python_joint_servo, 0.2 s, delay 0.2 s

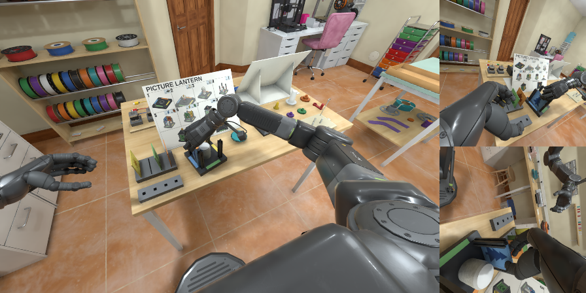R joints 57 41 -58 95 92 -62 -84, 503 -104 991, 49 17 -85, -40 92 -4, 16, tips 15 32 124, 24 63 125, 6 62 125, -10 40 65, -22 40 58. L joints 13 66 -8 122 95 -47 43, 402 196 1111, -7 -82 -57, -100 9 0, 50, tips 15 -14 124, 21 -79 126, 4 -79 125, -12 -80 122, -28 -82 109. Torso joints 376. Base. Head -23 48. Camera 65 -29 1467, 61 -26 -75, -38 -92 0
right.servo_j([0.992, 0.717, -1.007, 1.654, 1.601, -1.088, -1.474])
right.gripper.move(0.016)
right.move_thumb(0.015, 0.032, 0.124)
right.move_index(0.024, 0.063, 0.125)
right.move_middle(0.006, 0.062, 0.125)
right.move_ring(-0.010, 0.040, 0.065)
right.move_little(-0.022, 0.040, 0.058)
left.servo_j([0.229, 1.147, -0.148, 2.132, 1.657, -0.829, 0.749])
left.gripper.move(0.050)
left.move_thumb(0.015, -0.014, 0.124)
left.move_index(0.021, -0.079, 0.126)
left.move_middle(0.004, -0.079, 0.125)
left.move_ring(-0.012, -0.080, 0.122)
left.move_little(-0.028, -0.082, 0.109)
torso.move(0.376)
base.move(0.000, 0.000, 0.000)
head.move(-0.393, 0.840)

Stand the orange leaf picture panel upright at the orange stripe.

right.servo_j([1.037, 0.584, -1.042, 1.641, 1.430, -1.020, -1.134])
right.gripper.move(0.015)
right.move_index(0.024, 0.062, 0.125)
right.move_ring(-0.010, 0.041, 0.066)
right.move_little(-0.021, 0.040, 0.060)
left.move_middle(0.004, -0.080, 0.125)
left.move_little(-0.028, -0.083, 0.109)
